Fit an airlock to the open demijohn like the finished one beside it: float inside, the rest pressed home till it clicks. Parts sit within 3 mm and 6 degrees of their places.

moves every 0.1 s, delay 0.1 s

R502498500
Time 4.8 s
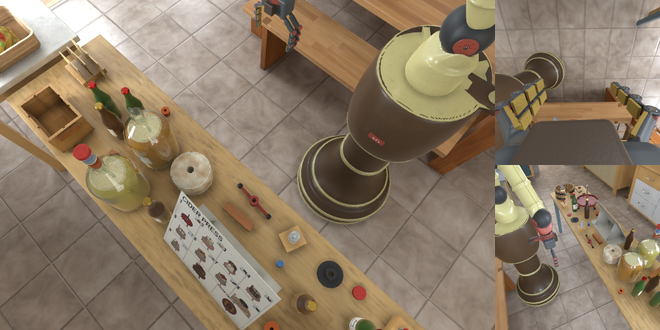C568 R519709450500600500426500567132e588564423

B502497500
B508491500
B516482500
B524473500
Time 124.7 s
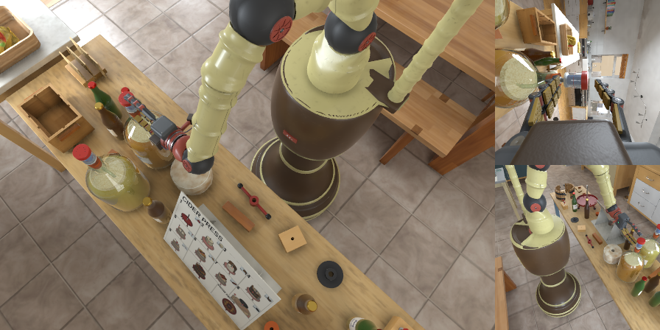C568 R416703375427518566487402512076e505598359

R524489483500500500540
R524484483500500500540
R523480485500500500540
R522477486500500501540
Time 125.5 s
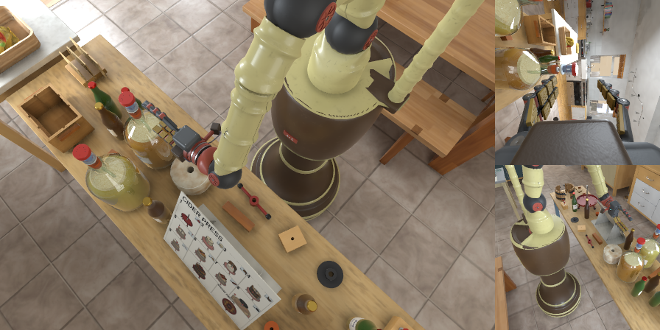C568 R434689361427518566487402512096e520586357

R517481491
R513484493
R510487494
R507490496
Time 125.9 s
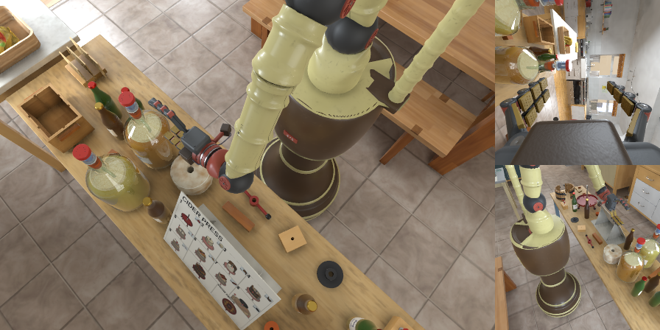C568 R440682357427518566487402512130e526582357

R506493498
R503495500
hold
hold
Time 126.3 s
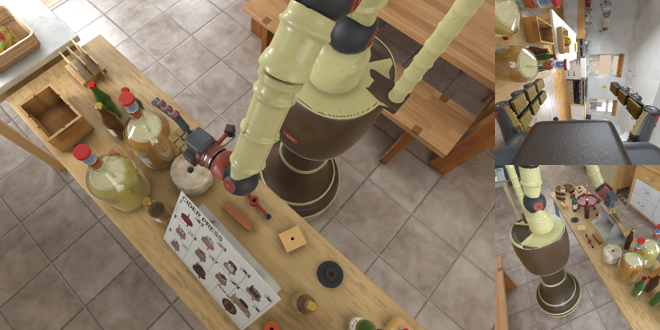C568 R442680355427518566487402512131e527581357

hold
hold
hold
R499499503
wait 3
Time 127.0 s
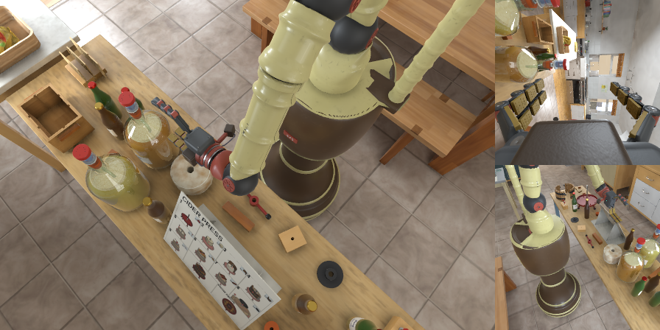C568 R442680356427518566487402512131e527581357

R498502502500500500460
R495506504501500501460
R491511507502500502460
R488514509502499502500
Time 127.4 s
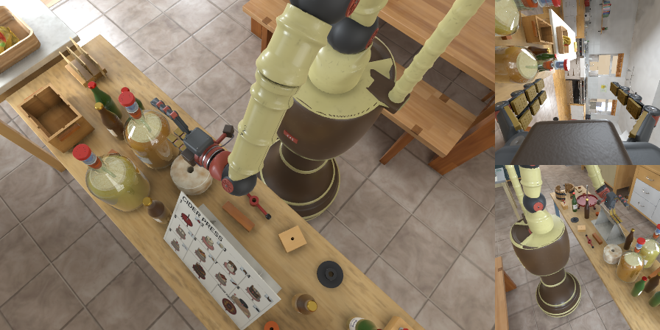C568 R440683357427516567488401511131e524584356

R485518510502499502500
R484522511502499503500
R483524512502500503500
R483525513502500503500
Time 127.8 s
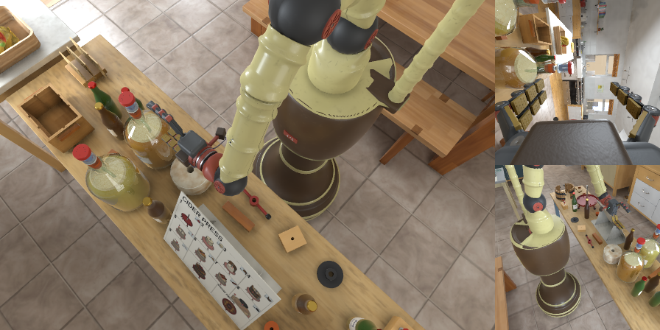C568 R433692361427511567492401508127e517593353

R482522514502499503460
R481521515503499503460
R480517517503499503460
R479514519503500502460
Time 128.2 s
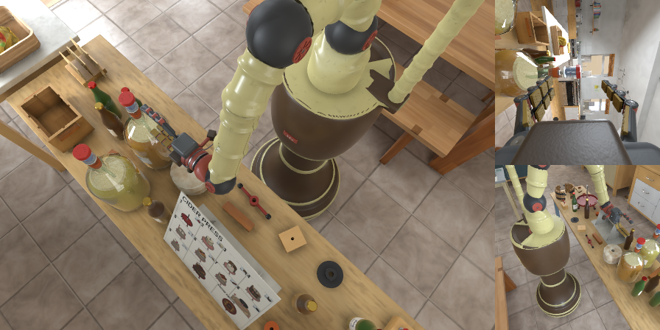C568 R425701366426505567497400503093e508603352

R480509518502499502469
R483506516501499502500
R488503512501499502500
R492500508
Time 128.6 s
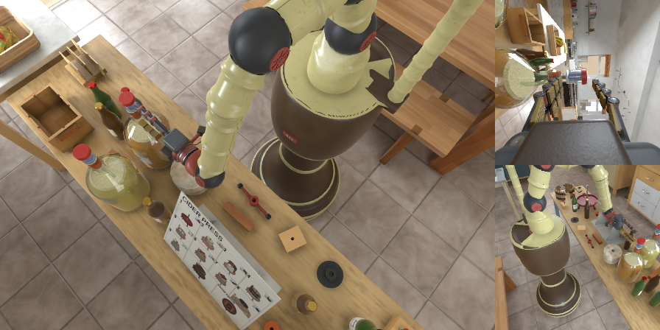C568 R418705372426501567500400501062e502608354

R496499504
R499498502500500500500
hold
hold
hold
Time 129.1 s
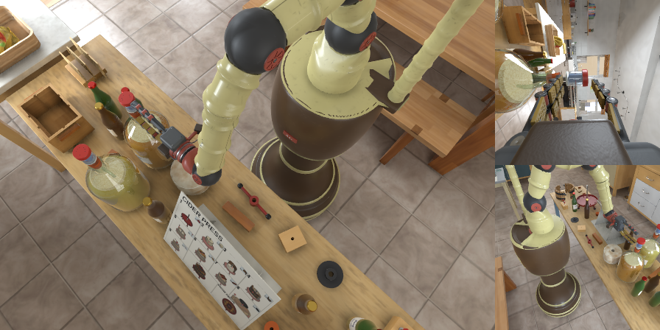C568 R417705373426500567500400500062e501609355

hold
hold
R502498500
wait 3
R500499501
R498499502
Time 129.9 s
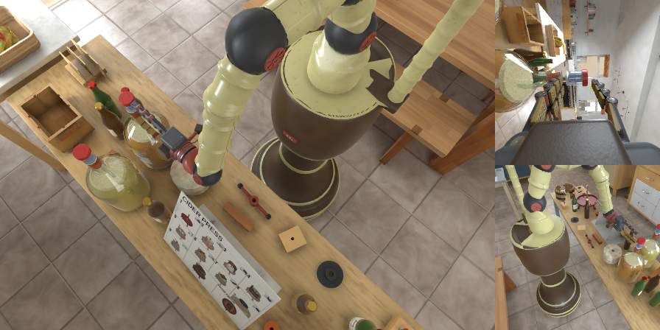C568 R417705373426500567500400500062e501609354

R497499503
R496499504
R496500505
R495500506
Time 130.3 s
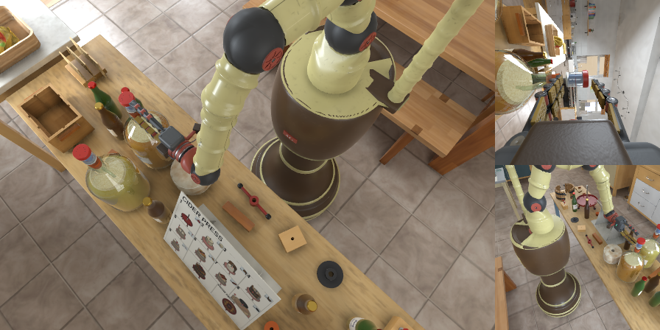C568 R415705374426500567500400500062e500609355

R494499507
R494499507
R495499506
R496499504
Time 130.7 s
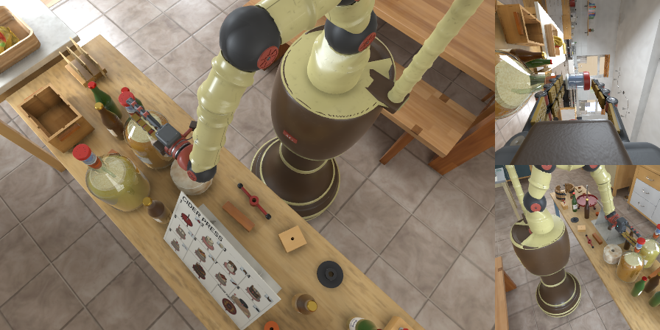C568 R413705377426500567500400500062e498610357

R497498503
R499498503
hold
hold
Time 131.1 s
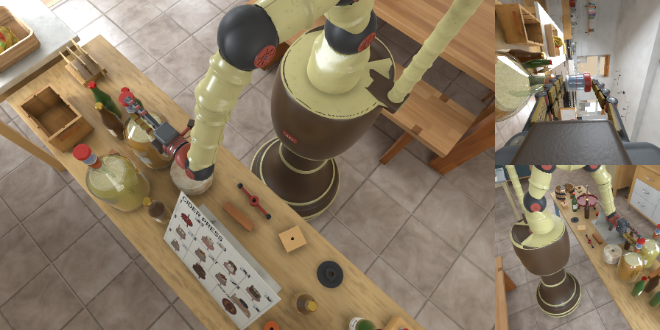C568 R411705378426500567500400500062e498610358

hold
R501498500500500500490
hold
hold
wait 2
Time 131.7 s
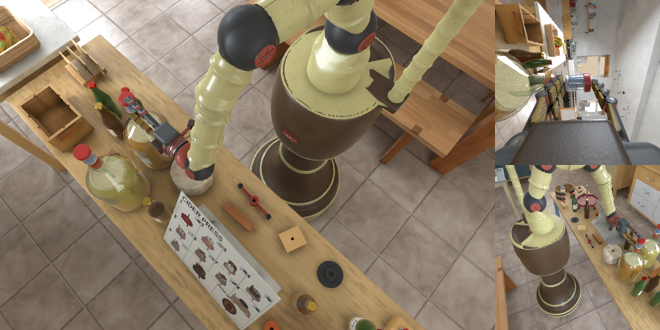C568 R411705377426500567500400500055e498610357

hold
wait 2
R501498501
R501496501
R501493502
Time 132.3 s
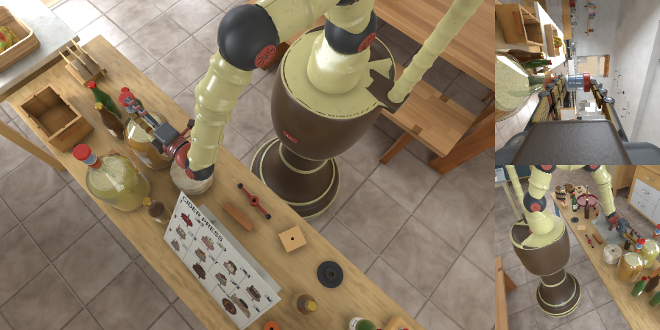C568 R411705377426500567500400500054e498609358

R500491501
R501489501
R501488500
R501487500
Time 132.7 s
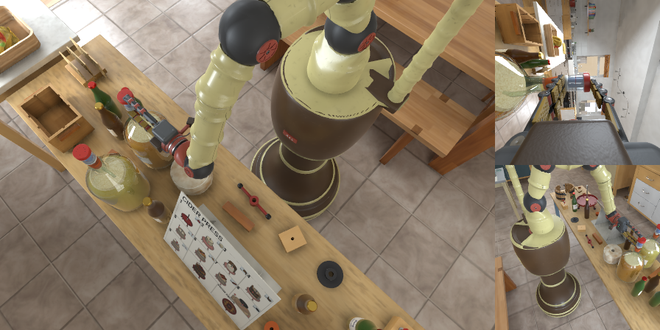C568 R411702378426501567500400500054e499606359

R501487500
R502488501
R501490501
R501492501
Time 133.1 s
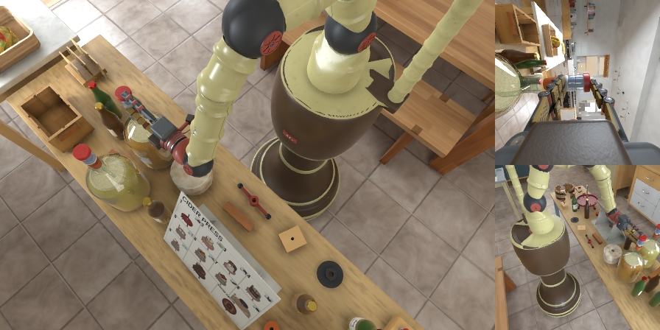C568 R411697378426501567500400501054e500603360

R501494501
hold
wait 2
R501500501
R501501501
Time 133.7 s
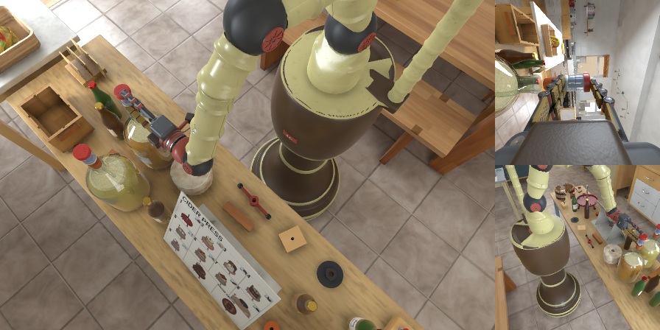C568 R411696378426500567500400500054e501603360

R500502501
R500503500
R500505501
R501507501
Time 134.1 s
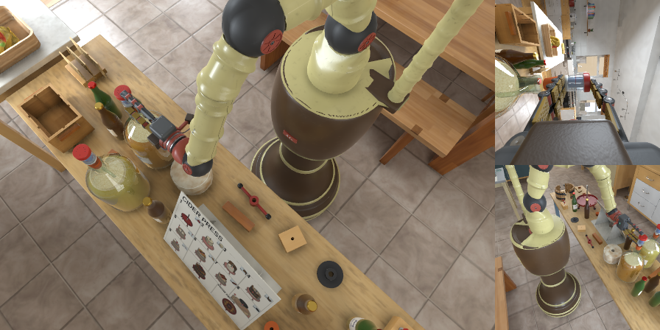C568 R411698378426500567500400500054e500604359

R501507501
R502507500
R502507500
R502508500
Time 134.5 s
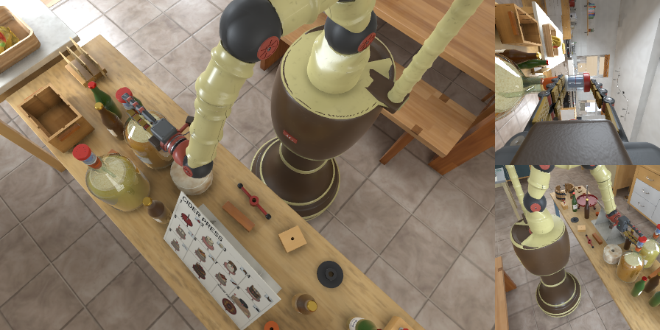C568 R411702378426500567500400500054e498607358

R501506500
R501504500
R501502501
R501502501
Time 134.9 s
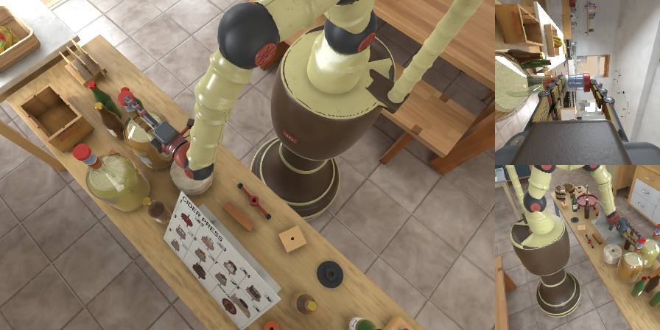C568 R411705377426500567500400500054e498609358

R501500501
R501499501500500500507
hold
hold
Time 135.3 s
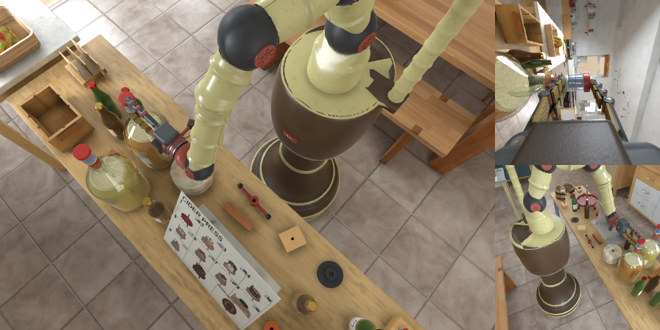C568 R411705378426500567500400500054e497610358

hold
hold
hold
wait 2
R501498501499500499506
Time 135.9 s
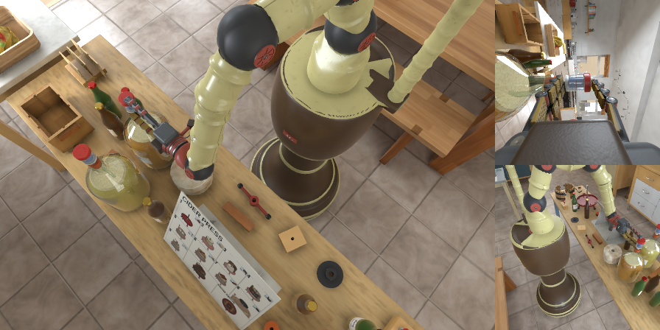C568 R411705378426500567500400500062e497610358

R500498501498500498500
R500497502497500497500
R500497502496500496500
R499497502496500496500
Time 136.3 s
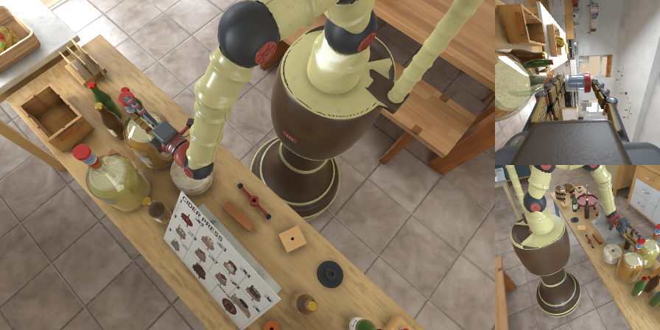C568 R411705378426505567497400503065e499606359

R499497502496500496500
R499498503496500495500
R499497503496500495500
R499497503496500496500
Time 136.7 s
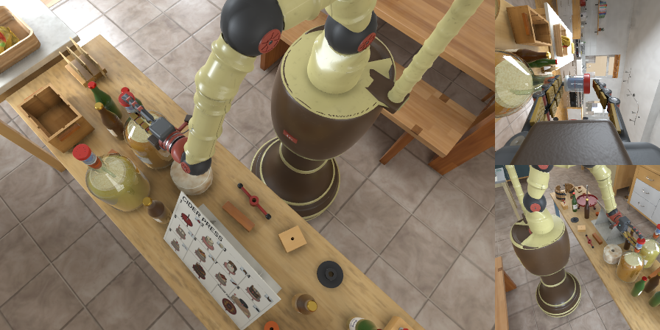C568 R410705379426513566490401509067e500602361

R500498502497500497500
R500498502
hold
R501499501
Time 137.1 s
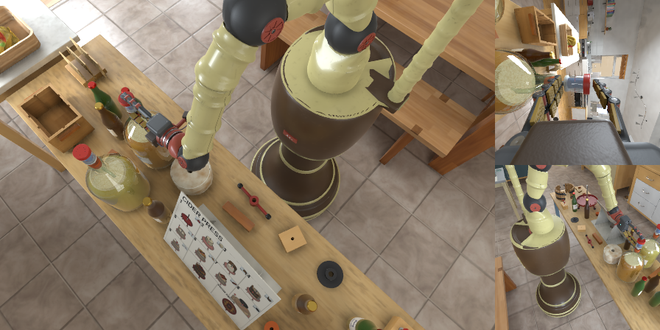C568 R410704379427518566487402512068e500600362

R501500500
R501501501
R501501501
R501502501
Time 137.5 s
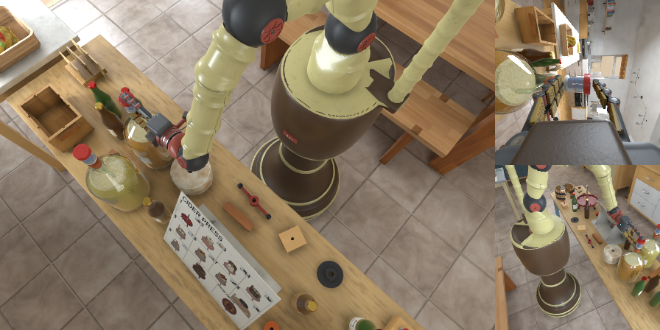C568 R410705379427518566487402512067e500600362

R501502501
R501502501
R501501501
R501501501
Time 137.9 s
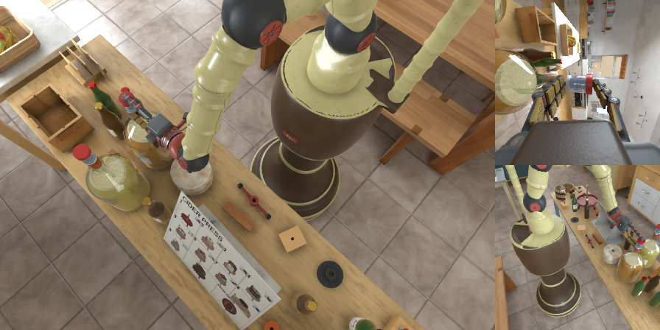C568 R410706379427517566487402512067e500601362

R501502501
hold
R500502501
hold
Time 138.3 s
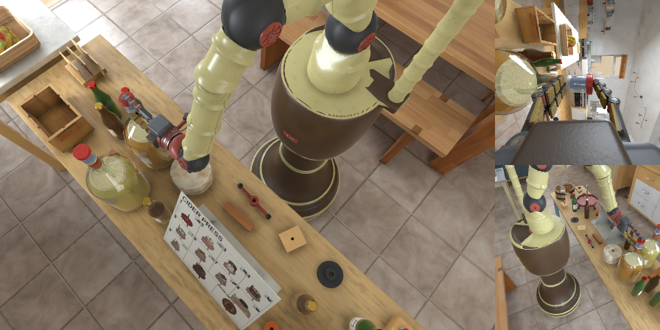C568 R410706379427517566487401512067e499602362

hold
hold
R501501501499500499507
hold
hold
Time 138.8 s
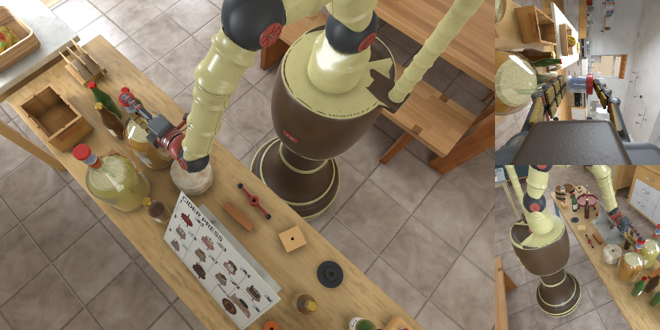C568 R410706379427517566488401512067e499602362

hold
hold
R501500501
R502499501500500500500
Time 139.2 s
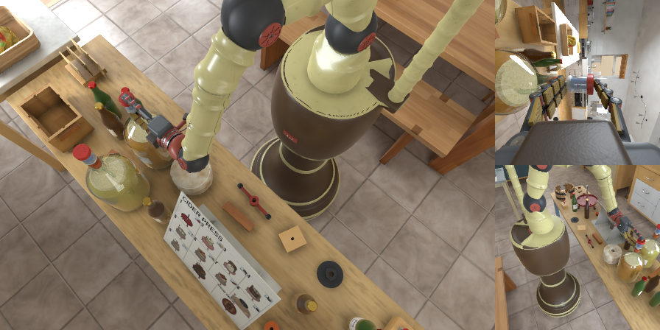C568 R409707379427518566487402512074e499602362

hold
R502498501
R501496501
R501495501
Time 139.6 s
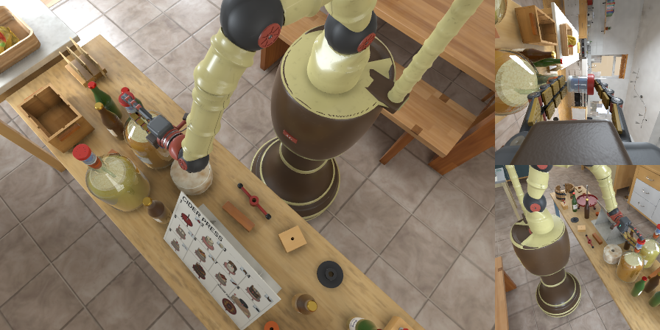C568 R410707379427517566487401512074e500601362

R501495501
R501495501
R501495501
R501495501
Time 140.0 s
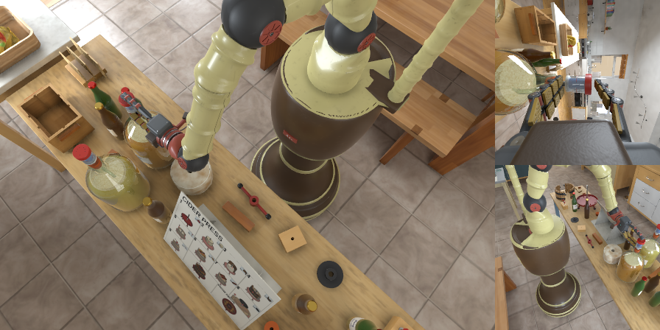C568 R410705379427517566487402512075e500600362

R501495501
R501496500
R501496500
Re495498496
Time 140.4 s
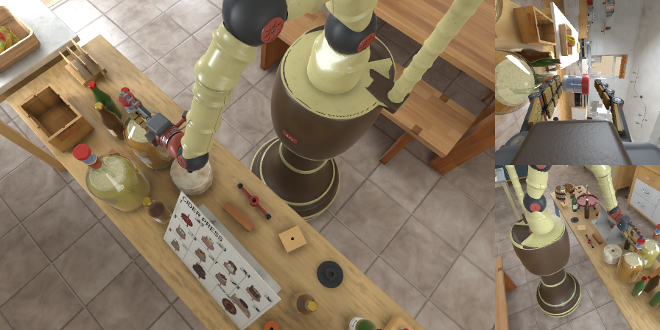C568 R410704379427517566487402512076e501599362

R501497501
hold
hold
hold
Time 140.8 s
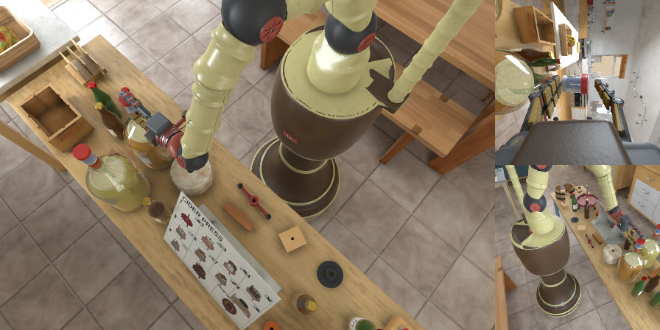C568 R410704380427517566487402512076e500599362

hold
R502498499
R503498498
R504498498
R505498498
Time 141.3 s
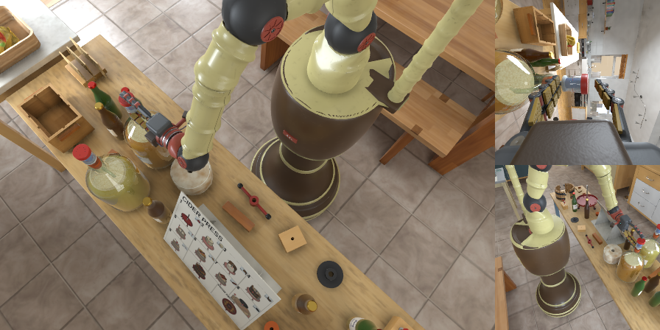C568 R410703379427517566487402512076e501599362

R506498497
R507498496
R508498495
R508499494
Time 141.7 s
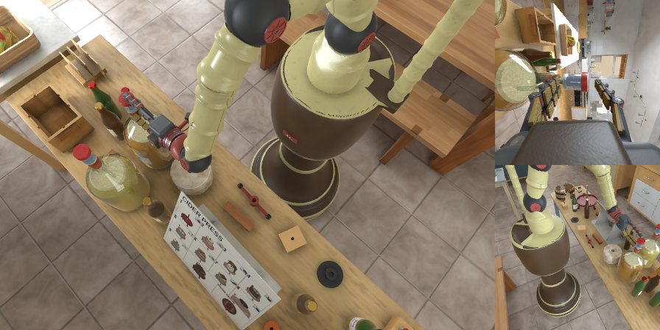C568 R413703377427517566487402512076e502598361

R510499492
R512498491
R514497490
R516495489500500500540
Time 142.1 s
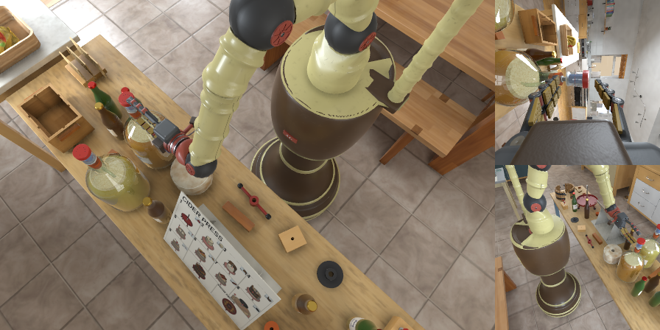C568 R417703373427517566487402512076e504598358

R519492487500500500540
R521488485500500500540
R521483485500500500540
R521478486500500500540
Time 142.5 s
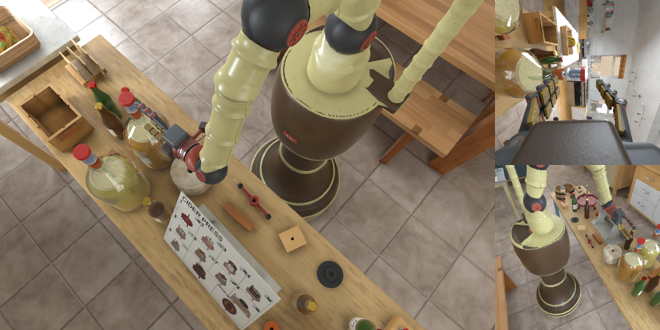C568 R425699367427517566487402512090e510594356

R522476487500501500540
R521477487500501500534
R521478488
R520478488
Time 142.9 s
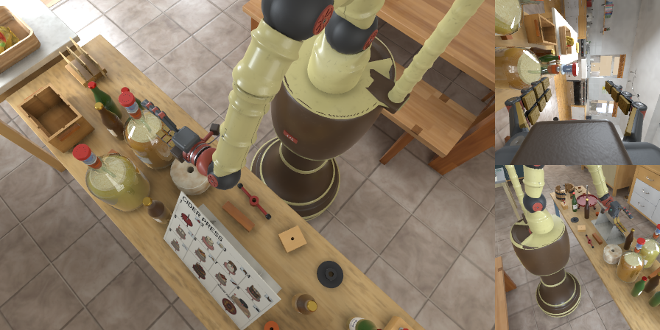C568 R433690361427518566487402512124e518587355

R519479490
R516481491
R513484493
R509488495
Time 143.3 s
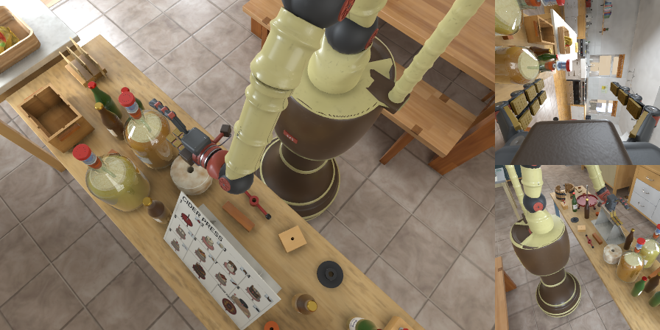C568 R440683357427518566487402512132e524582356

R506491497
R504493499
R502495500
hold
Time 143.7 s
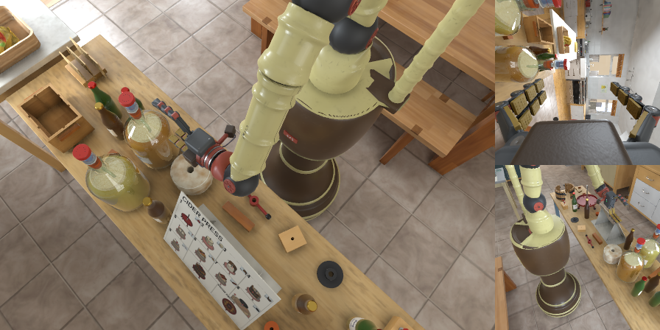C568 R442681355427518566487402512132e526581356

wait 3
R500499502
R499499503
hold
hold
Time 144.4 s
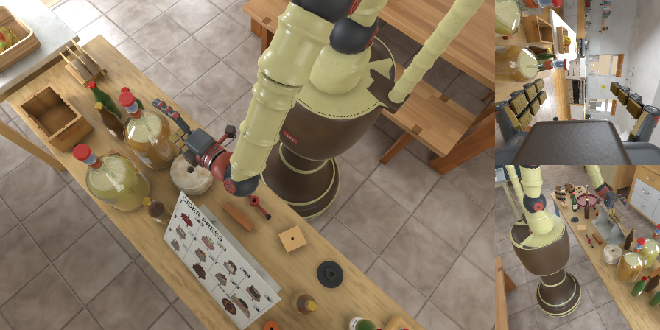C568 R442681355427517566487402512132e526581356

hold
hold
hold
hold
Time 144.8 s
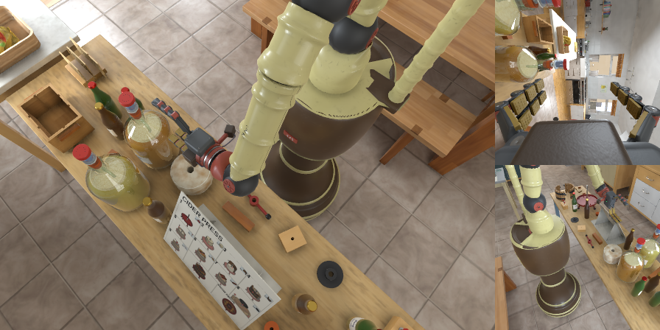C568 R442681355427517566487402512132e526581356

hold
hold
hold
hold
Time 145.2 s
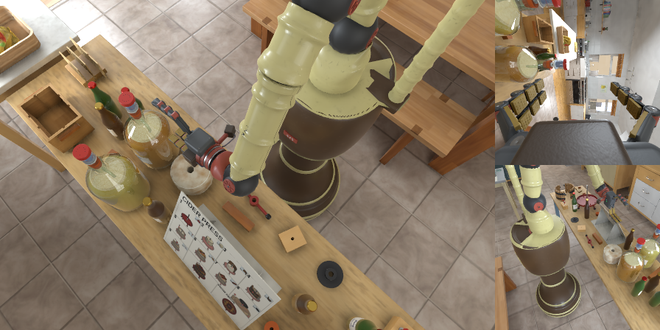C568 R442681355427517566487402512132e526581356

hold
hold
hold
hold
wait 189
done
